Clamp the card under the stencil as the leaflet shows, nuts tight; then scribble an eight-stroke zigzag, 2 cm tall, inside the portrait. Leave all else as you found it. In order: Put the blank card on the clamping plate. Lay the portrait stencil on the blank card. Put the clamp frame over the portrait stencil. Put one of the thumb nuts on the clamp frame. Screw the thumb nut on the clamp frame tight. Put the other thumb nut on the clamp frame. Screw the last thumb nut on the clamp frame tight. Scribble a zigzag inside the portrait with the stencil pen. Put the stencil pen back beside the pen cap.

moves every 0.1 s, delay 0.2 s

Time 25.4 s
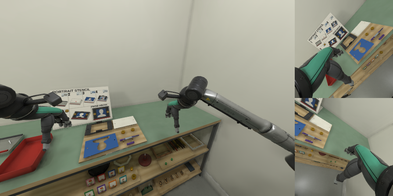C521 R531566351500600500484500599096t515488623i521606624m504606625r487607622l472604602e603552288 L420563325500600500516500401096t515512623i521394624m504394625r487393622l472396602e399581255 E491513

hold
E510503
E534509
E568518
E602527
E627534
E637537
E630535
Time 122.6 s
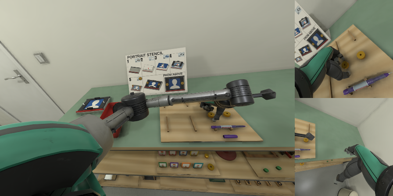C536 R608543276500600500564500577096t515488623i521606624m504606625r487607622l472604602e611540187 L564597333500600501494501400027t515483625i515425625m506457574r490460566l479461560e478561320 E541526

Lt500495500i500505500m500500501
Lt500496500i500503500r500500501l500500501
Li500505500
Lt500495500i500505500
Lt500496500
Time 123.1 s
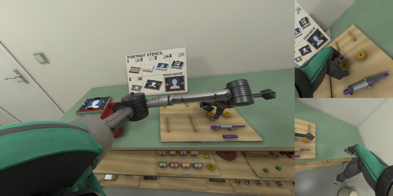C536 R608543276500600500564500577096t515488623i521606624m504606625r487607622l472604602e611540187 L564597333500600501494501400016t515476624i516432625m506457574r490460566l478460560e478561320 E541526

Lt500496500i500505500
Lt500498499i500503499
Lt500494498i501507498m500500498r500500498l501500499
Lt500492498i501508497m500500497r500500497l501500497
Lt500491498i501508498
Lm500500497r500500497
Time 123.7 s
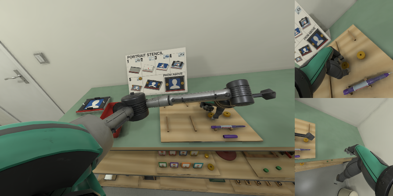C536 R608543276500600500564500577096t515488623i521606624m504606625r487607622l472604602e611540187 L564597333500600501494501400013t515474624i516436625m506457573r490460565l479460559e478561320 E541526

Lt500495499i500504499m500500497r500500497l500500498
Lt501495499m500500497l500500498
Lm500500497r500499498l500500498
Lr500499498l500499498
hold
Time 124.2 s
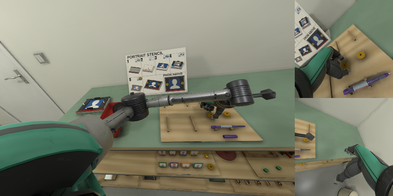C536 R608543276500600500564500577096t515488623i521606624m504606625r487607622l472604602e611540187 L564597333500600501494501400013t515474624i515435625m506456568r490460560l478460555e478561320 E541526

Li501505499m500499499r500499499
hold
hold
hold
hold
hold
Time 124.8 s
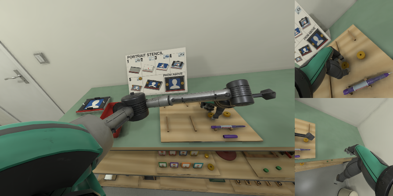C536 R608543276500600500564500577096t515488623i521606624m504606625r487607622l472604602e611540187 L564597333500600501494501400014t515474624i515435626m506456567r490459559l478459554e478561320 E541526

hold
Lt500497500i500503500
Lt500499500i500501500
Lt500501500i500499500
Lt500502500i500498500
Lt500503500i500498500
Lt500503500i500497500
Lt500503500i500495500m500500502r500500502l500500501
Lr500500503l500500502
Lm500501505r500500503
Lm500501505r500500503l500500502
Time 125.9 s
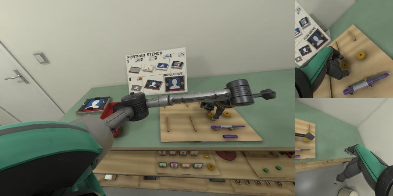C536 R608543276500600500564500577096t515488623i521606624m504606625r487607622l472604602e611540187 L564597333500600501494501400021t515478624i516428626m506456568r490459561l478459555e478561320 E541526

L500500500500496500500m500501505
L499500500500488500500r500500502l500500502
L499500499500483500500r500500502e514499495
L499500500500481500500
L499499500500485500500r500501501
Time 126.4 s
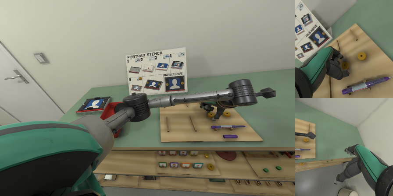C536 R608543276500600500564500577096t515488623i521606624m504606625r487607622l472604602e611540187 L564597333500600500510500401021t515479624i516428626m506457574r490459565l478459558e481561319 E541526

L499499500500491500500r500501501l501501501
hold
L500500500500500500500
Ll500501501
Lt500497500i500504500
Lt500495500i500506500
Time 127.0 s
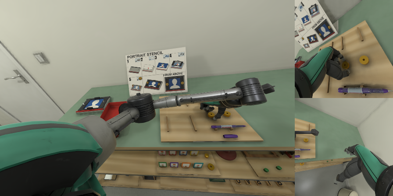C536 R607543276500600500564500577096t515488623i521606624m504606625r487607622l472604602e611540187 L563597333500600500521500402021t515479624i516428626m506457574r490460566l479460559e485561317 E541526

hold
Lt500496500i500506500
Lt500496500i500506500
Lt500496500i500506500
Lt500497499i500504498
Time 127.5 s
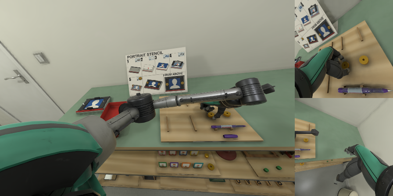C536 R607543276500600500564500577096t515488623i521606624m504606625r487607622l472604602e611540187 L563597333500600500521500402013t515474624i516435626m507457574r490460566l478461559e485561317 E541526

Lt500492498i501509497m500500498r500500498l501500499
Lt501487496i502513495m500500497r500500497l501500497
hold
Lt501486496m500500497r500500497
Lt501487497m500500497r500500497l501499497
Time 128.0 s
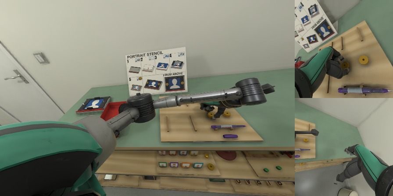C536 R607543276500600500564500577096t515488623i521606624m504606625r487607622l472604602e611540187 L563597333500600500521500402011t515473624i516437625m507457571r490460563l479461557e485561317 E541526

Lm500500497
Lm500500497r500500497
Lm500500497r500500497l500500498
hold
L499491499m500500497r500499498l500500498
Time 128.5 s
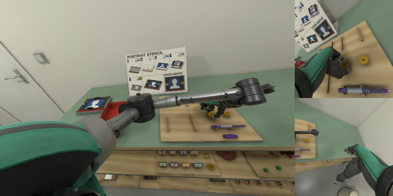C536 R607543276500600500564500577096t515488623i521606624m504606625r487607622l472604602e611540187 L563597333500600500521500402011t515473624i516437625m507457567r491460559l479460554e485561317 E541526

L499477499e502486504
L493465501e496469511
L482460505500498500500m500499498r499499499l500499499e485456518
L466467509500496500500e471458520
L453482512500495500500e459471519
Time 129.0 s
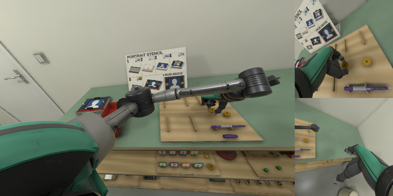C536 R607543276500600500564500577096t515488623i521606624m504606625r487607622l472604602e611540187 L559584334500600501523501403011t515473624i516437625m507456563r490459557l479460552e482551321 E541526

L446495514499494500500t502487497m500499500r500499499l500499499e451482515
L443501514499493500500e448483512
L443500516500493501500e446478508
L443502517499494501500e447481503
L444500517499494501500e446489499
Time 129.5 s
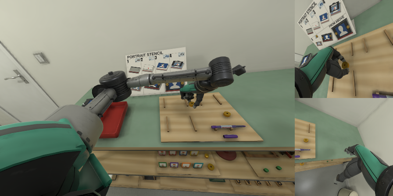C536 R607543276500600500564500577096t515488623i521606624m504606625r487607622l472604602e611541187 L535582340501600501532501405012t515473624i516437625m507455563r490458556l478458551e458539328 E541526

L444499516499494500500e447497495
L444499515500494501500e449501492
L444498516500494501500e449500488
L444499515500494501500
L444499516500493500500
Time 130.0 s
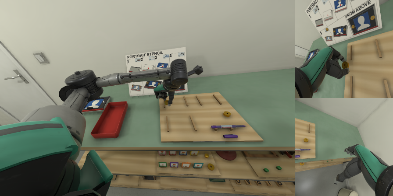C536 R608543276500600500564500577096t515488623i521606624m504606625r487607622l472604602e611540187 L504582349500600501542500409012t515473624i516437625m507455563r490458556l478458551e432536325 E541526

L445499515500493500500
L445499514500494501500
L445499513500494501500
L446500514500494501500
L446500514500494500500
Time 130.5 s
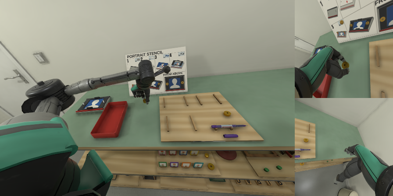C536 R607542276500600500564500577096t515488623i521606624m504606625r487607622l472604602e611540187 L476581356500600500552500415012t515473624i516437625m507455563r490458556l478458551e408537313 E541526

L445500515500494500500
L444499514500494500500
L444498513500494500500
L444498513500493500500e479503470
L445500514500493501500
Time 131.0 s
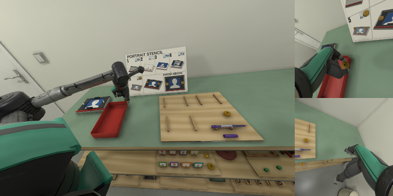C536 R607542276500600500564500577096t515488623i521606624m504606625r487607622l472604602e611540187 L448581363500600500560500420012t515473624i516437625m507455563r490458556l478458551e393537296 E541526

L446501514500494501500
L445501514500494501500
L445499516501494500500
L445500516501494500500
L445500515501494500500e495503487
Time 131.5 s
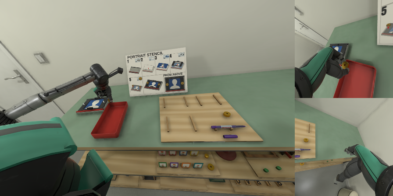C536 R608543276500600500564500577096t515488623i521606624m504606625r487607622l472604602e611540187 L423582370500600500568500427012t515473624i516437625m507455563r490458556l478458551e386539284 E541526

L445499514500494500500
L446498514500494500500
L447498514501494501500
L447498514501494501500
L447499514501494501500e501502503
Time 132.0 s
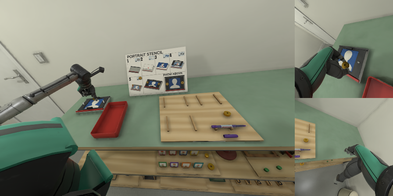C536 R607542276500600500564500577096t515488623i521606624m504606625r487607622l472604602e611540187 L392581378500600500576500435012t515473624i516437625m507455563r490458556l478458551e384538280 E541526

L450500513501494500500
L456501512501494500500
L467505509500496501500
L480513506500498501500
L491516503
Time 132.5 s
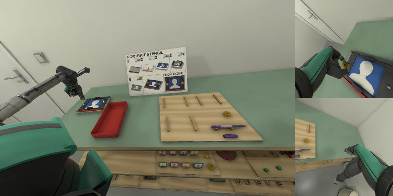C536 R607543276500600500564500577096t515488623i521606624m504606625r487607622l472604602e611540187 L372582383501600500581499442012t515473624i516437625m507455563r490458556l478458551e385539283 E541526

L497512501
L499506500
hold
L500501500
hold
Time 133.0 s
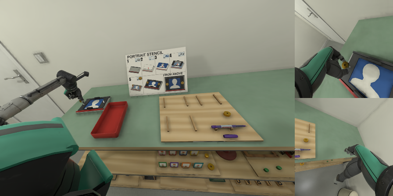C536 R607543276500600500564500577096t515488623i521606624m504606625r487607622l472604602e611540187 L369587384500600500581500442012t515473624i516437625m507455563r490458556l478458551e386539283 E541526

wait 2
L500500500
L500502500
L499504499t501486496i502512497r500499500
L499506499
L499506499
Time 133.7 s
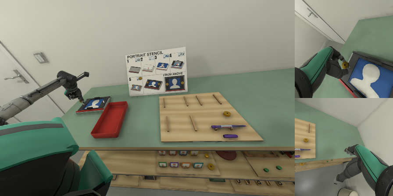C536 R607543276500600500564500577096t515488623i521606624m504606625r487607622l472604602e611540187 L369588384500600500581500442012t515473624i516437625m507455563r490458556l478458551e385539283 E541526

L500505500
L500504500
L500499500
hold
hold
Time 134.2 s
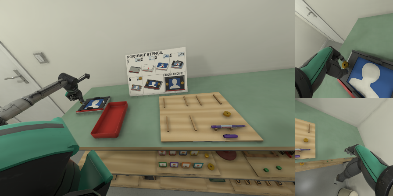C536 R607543276500600500564500577096t515488623i521606624m504606625r487607622l472604602e611540187 L369591384500600500581500442011t515472624i516436626m507455563r490457556l478458550e385539283 E541526

hold
hold
L500499500
hold
L500500500
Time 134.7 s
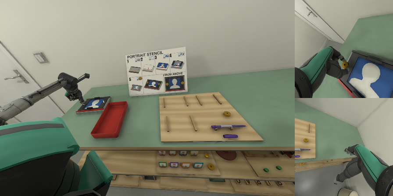C536 R607543276500600500564500577096t515488623i521606624m504606625r487607622l472604602e611540187 L369590384500600500582500442011t515472624i516436626m507455563r490457556l478458550e385539283 E541526

L500502500
L500503500
L500503500
L501502500
L501502499
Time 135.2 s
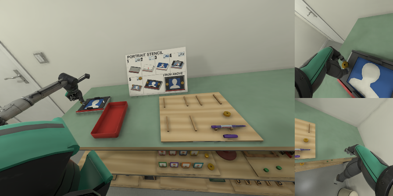C536 R607543276500600500564500577096t515488623i521606624m504606625r487607622l472604602e611540187 L369591384500600500581500442011t515472624i516436626m507455563r490457556l478458550e385539283 E541526

L500502499
L499502499
hold
hold
L500500500
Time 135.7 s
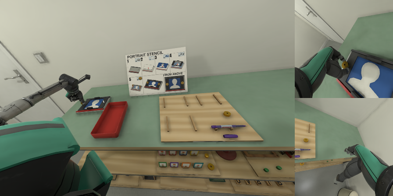C536 R607543276500600500564500577096t515488623i521606624m504606625r487607622l472604602e611540187 L369592384500600500582500442011t515472624i516436626m507455563r490457556l478458550e385539283 E541526

L501501500
Lt502488497i501513496
L501501500
hold
L500500499
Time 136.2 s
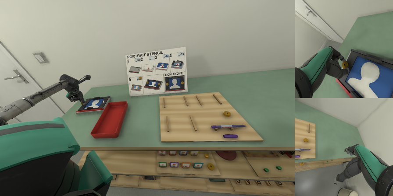C536 R607543276500600500564500577096t515488623i521606624m504606625r487607622l472604602e611540187 L369593384500600500581500442011t515472624i515436626m507455563r490457556l478458550e386539283 E541526

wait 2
Lt500494498i501506498m500500501r500500501l500500501
Lt500504500i500496500m500500502r500501502l500501502
Lt500505500i500495500m500500503r500501503
Lm500500503l501501502
Lr500500502
Lm500500502l501500502
Lt500499500i500502500r500500502
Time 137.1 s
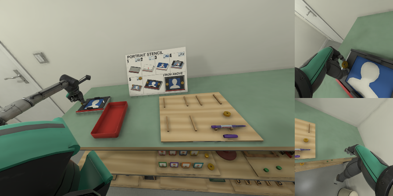C536 R607543276500600500564500577096t515488623i521606624m504606625r487607622l472604602e611540187 L369593383500600500582500442019t515476624i515431625m507455567r490458560l479460554e385539283 E541526

Lt500494499i500506499m500500502
Lt501487498i501513498
Lt501484497i502516497
Lt498487497i503515496
Lt497487497m500500501r500500501l500500501
Lt497486497i504515496
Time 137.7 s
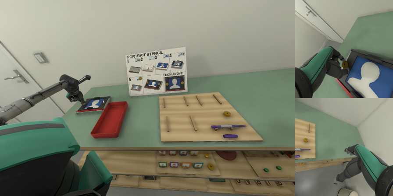C536 R607543276500600500564500577096t515488623i521606624m504606625r487607622l472604602e611540187 L369593383500600500582500442011t515471624i515435626m507455569r490458561l479460555e385539283 E541526

Lt497485497i504515496
Lt498485497i504515496
Lt498484497i503516495
Lt500484497i502516495
Lt501484497i501516495
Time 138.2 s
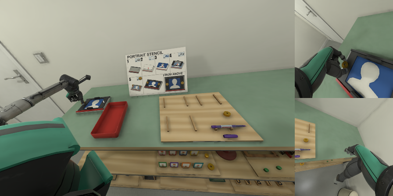C536 R607543276500600500564500577096t515488623i521606624m504606625r487607622l472604602e611540187 L369593384500600500582500442008t507469624i522437626m507455569r490458562l479460556e385539283 E541526

Lt503484497i499516495
Lt497499500i503503500
Lt495502500i503499500
Lt496503500i503498500
Lt500505500i499496499
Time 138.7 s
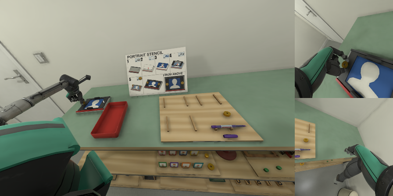C536 R607543276500600500564500577096t515488623i521606624m504606625r487607622l472604602e611540187 L369593384500600500582500442004t499467624i530440626m507455569r490458562l479460556e385539283 E541526

Lt508508500i493493500
Lt513508500i487492500
Lt514506500i486494500
Lt509499500i491501500
Lt505491499i497510499
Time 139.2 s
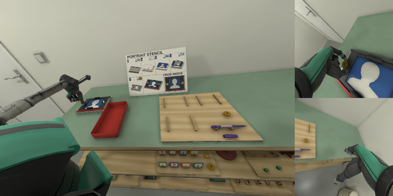C536 R607543276500600500564500577096t515488623i521606624m504606625r487607622l472604602e611540187 L369593384500600500582500442017t512476624i517431625m507455569r490458562l479460556e385539283 E541526

Lt503485497i501516497
Lt499486497i502516496
hold
Lt498487497i503514496
Lt498486497i504515496
Lt497485497i505515496
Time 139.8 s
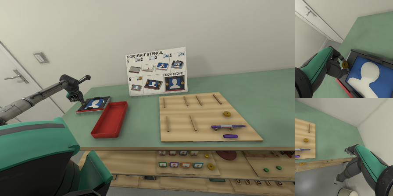C536 R607543276500600500564500577096t515488623i521606624m504606625r487607622l472604602e611540187 L369593384500600500582500442011t513471624i516435626m507455569r490458562l479460556e385539283 E541526

Lt497484497i504516496
Lt498483497i503517495
L500500500t500483497i502517495
Li500517495
Lt497497500i503504500
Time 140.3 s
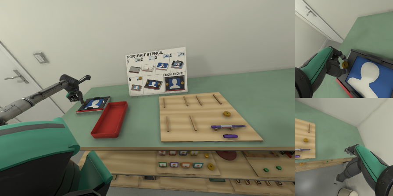C536 R607543276500600500564500577096t515488623i521606624m504606625r487607622l472604602e611540187 L369593384500600500582500442005t503467624i527439626m507455569r490458562l479460556e385539283 E541526

Lt496501500i503501500
Lt495502500i503499499
Lt499503500i501497499
Lt505507500i496493500
Lt512508500i489492500
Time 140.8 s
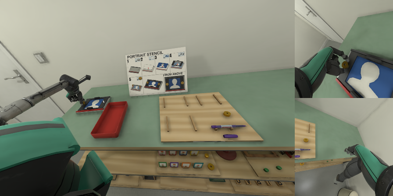C536 R607543276500600500564500577096t515488623i521606624m504606625r487607622l472604602e611540187 L369593384500600500582500442006t498468624i531439625m507455569r490458562l479460556e385539283 E541526

Lt515507500i486494500
Lt511502500i489499500
Lt507495499i495506499
Lt503487497i499513497
Lt502485497i501515497
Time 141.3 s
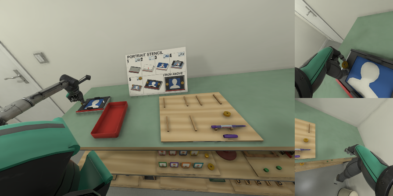C536 R607543276500600500564500577096t515488623i521606624m504606625r487607622l472604602e611540187 L369593384500600500582500442015t514474624i516433626m507455569r490458562l479460556e385539283 E541526

Lt498486497i502515497
Li503514496
Lt497486496i504515495
Lt497485496i504515495
Lt497484497i504515496
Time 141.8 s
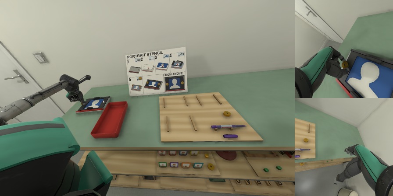C536 R607543276500600500564500577096t515488623i521606624m504606625r487607622l472604602e611540187 L369593384500600500582500442011t513471624i517436626m507455569r490458562l479460556e385539283 E541526

Lt498483497i504516496
Lt499483497
Lt501483497i501517495
hold
Lt496498500i503502500
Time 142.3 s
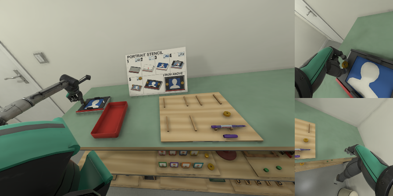C536 R607543276500600500564500577096t515488623i521606624m504606625r487607622l472604602e611540187 L369593384500600500582500442005t504468624i526439626m507455569r490458562l479460556e385539283 E541526

Lt495501500i504499500
Lt496503500i503498500
Lt502506500i498495500
Lt509508500i491492500
Lt514508500i486492500
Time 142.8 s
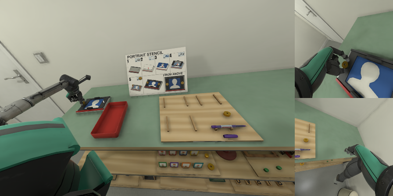C536 R607543276500600500564500577096t515488623i521606624m504606625r487607622l472604602e611540187 L369593384500600500582500442008t500470624i530437626m507455569r490458562l479460556e385539283 E541526

Lt513504500i487496500
Lt508498499i492503499
Lt504490498i498511498
Lt502485497i501516497
Lt499486497i502515496
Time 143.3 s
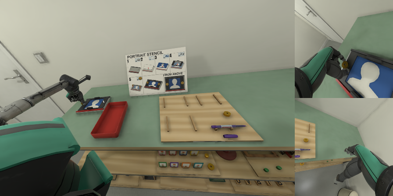C536 R607543276500600500564500577096t515488623i521606624m504606625r487607622l472604602e611540187 L369593384500600500582500442012t514472623i515435626m507455569r490458562l479460556e385539283 E541526

Lt498487497
Lt498486497i503515496
Lt498486497i504515496
Lt497485497i505515496
Lt498484496i505516495
Lt498483497i503517495
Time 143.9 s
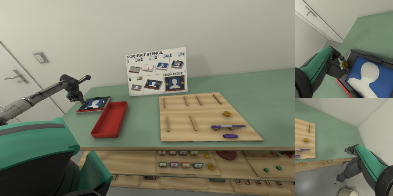C536 R607543276500600500564500577096t515488623i521606624m504606625r487607622l472604602e611540187 L369593384500600500582500442011t511471624i518436626m507455569r490458562l479460556e385539283 E541526

Lt500483497i501517495
hold
Lt497497500i503503500
Lt496501500i504501499
Lt495502500i504499499
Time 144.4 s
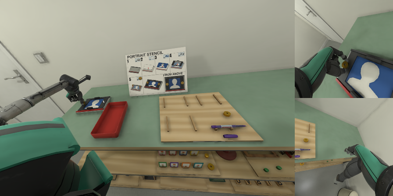C536 R607543276500600500564500577096t515488623i521606624m504606625r487607622l472604602e611540187 L369593384500600500582500442003t502466624i527440626m507455569r490458562l479460556e385539283 E541526

Lt499504500i500497499
Lt506507500i494493500
Lt513508500i488492500
Lt515507500i486494500
Lt511501500i491500500
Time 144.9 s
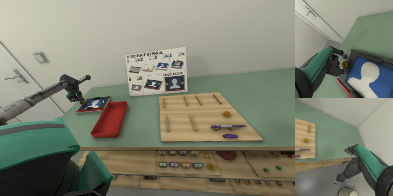C536 R607543276500600500564500577096t515488623i521606624m504606625r487607622l472604602e611540187 L369593384500600500582500442011t502471624i527436625m507455569r490458562l479460556e385539283 E541526

L500500500t506493499i496508499
Lt502486497i500514497
Lt501485497i501515497
Lt498487497i502514497
Lt498487497i503514497
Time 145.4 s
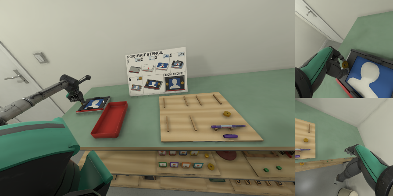C536 R607543276500600500564500577096t515488623i521606624m504606625r487607622l472604602e611540187 L369593384500600500581500442011t514471624i515435626m507455569r490458562l479460556e385539283 E541526

Lt497486497i504515496
Lt497485496i504515495
Lt497484496i504516495
Lt498483497i504516496
Lt499483497i502516495
Lt501483498i500516496
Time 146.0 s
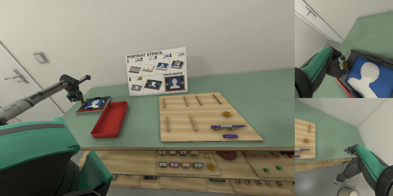C536 R607543276500600500564500577096t515488623i521606624m504606625r487607622l472604602e611540187 L369593384500600500582500442009t507470624i523437626m507455569r490458562l479460556e385539283 E541526

Lt503484497i498516495
Lt496499500i504502500
Lt495502500i505499500
Lt497504500i503497500
Lt503506500i497494500
